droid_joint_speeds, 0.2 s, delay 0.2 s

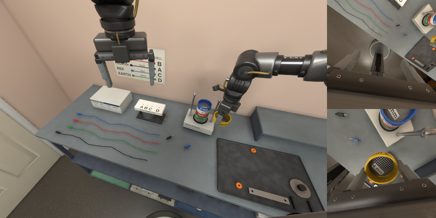R joints 105 41 -117 99 -72 9 103, 531 -339 240, -1 0 -100, 68 -74 0, 81. L joints 157 -1 -138 102 -27 57 -163, 453 59 529, 0 0 -100, 0 -100 0, 110. Torso joints 923. Base. Camera 131 -7 740, 69 -6 -72, -9 -100 0

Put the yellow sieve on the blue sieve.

[-0.01, -0.58, -0.31, -1.07, 0.14, 0.49, -0.44, 0.34, 0.00, -0.01, 0.01, -0.01, 0.00, 0.01, 0.00, 0.00, -0.003, 0.000, 0.000, 0.00]
